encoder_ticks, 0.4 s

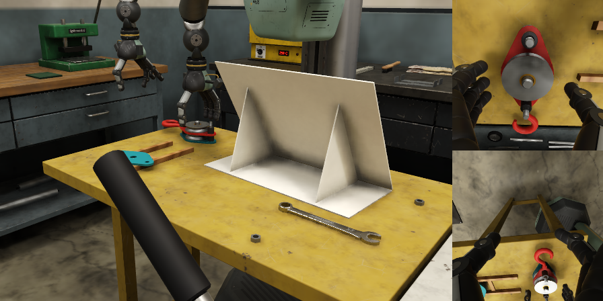R joints 110 55 -122 116 -71 3 -50, 462 -299 1002, 0 0 -100, -94 -33 0, 72, tips 0 -46 145, 23 103 129, 0 44 147, -23 102 129. L joints 94 -4 -113 111 -67 -5 42, 335 -60 928, 0 0 -100, 95 33 0, 100, tips 0 60 145, 23 -59 146, 0 -58 147, -23 -58 146. Torso joints 829. Base. Camera 864 1139 1263, -44 -84 -32, -89 46 0
3300,2669,657,3372,1242,2084,1477,72,0,-46,145,23,103,129,0,44,147,-23,102,129,3115,2006,758,3308,1290,1993,2523,100,0,60,145,23,-59,146,0,-58,147,-23,-58,146,829,0,0,2048

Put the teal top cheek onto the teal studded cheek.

3297,2669,661,3371,1239,2084,1477,72,0,-46,145,23,102,129,0,44,147,-23,103,130,3170,2061,801,3331,1264,2053,2494,100,0,60,145,23,-58,146,0,-59,147,-23,-58,146,828,0,0,2048
